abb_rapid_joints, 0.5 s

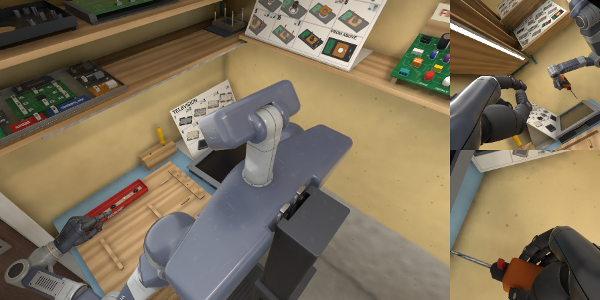R joints 76 49 -80 102 -18 -105 9, 389 -536 1028, -48 -72 -50, 84 -55 -1, 36, tips 15 21 125, 21 72 125, 4 72 126, -13 71 121, -28 85 110. L joints 64 50 -52 51 131 -115 -90, 431 303 1041, 2 -84 -55, -1 55 -84, 0, tips 32 -78 95, 29 -110 121, 6 -40 64, -10 -38 59, -22 -38 54. Torso joints 635. Base. Camera -154 294 1828, 49 -49 -72, -72 -70 -1
T_ROB_R: MoveAbsJ [75.5,49.1,-80.5,102.1,-18.1,-104.8,8.6], vmax, fine, tool0;
T_ROB_R: g_MoveTo 35.7;
T_ROB_R: Set_thumb [15.3,20.9,124.6];
T_ROB_R: Set_index [20.8,71.6,125.4];
T_ROB_R: Set_middle [3.5,71.6,125.6];
T_ROB_R: Set_ring [-12.7,71.4,120.8];
T_ROB_R: Set_little [-27.6,85.2,109.9];
T_ROB_L: MoveAbsJ [64.2,50.2,-52.1,51.4,130.8,-115.0,-90.3], vmax, fine, tool0;
T_ROB_L: g_MoveTo 0.0;
T_ROB_L: Set_thumb [32.4,-77.9,94.7];
T_ROB_L: Set_index [29.2,-110.0,121.4];
T_ROB_L: Set_middle [5.6,-40.2,64.2];
T_ROB_L: Set_ring [-9.7,-38.0,58.8];
T_ROB_L: Set_little [-22.2,-37.6,54.5];
Set_torso [635.0];
Set_base [0.0,0.0,0.0];

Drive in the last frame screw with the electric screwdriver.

T_ROB_R: MoveAbsJ [78.8,46.8,-82.7,103.5,-20.5,-106.5,9.5], vmax, fine, tool0;
T_ROB_R: g_MoveTo 20.4;
T_ROB_R: Set_thumb [14.1,58.1,110.7];
T_ROB_R: Set_index [20.7,49.2,119.0];
T_ROB_R: Set_middle [3.6,60.6,122.3];
T_ROB_R: Set_ring [-12.0,66.4,120.1];
T_ROB_R: Set_little [-27.5,85.2,110.0];
T_ROB_L: MoveAbsJ [64.1,50.2,-52.1,51.2,130.8,-115.0,-90.4], vmax, fine, tool0;
T_ROB_L: Set_thumb [32.6,-77.9,95.2];
T_ROB_L: Set_index [29.2,-109.9,121.5];
T_ROB_L: Set_middle [5.7,-40.2,64.1];
T_ROB_L: Set_ring [-9.6,-37.4,59.3];
T_ROB_L: Set_little [-22.1,-37.6,54.4];
Set_base [0.0,0.1,0.0];
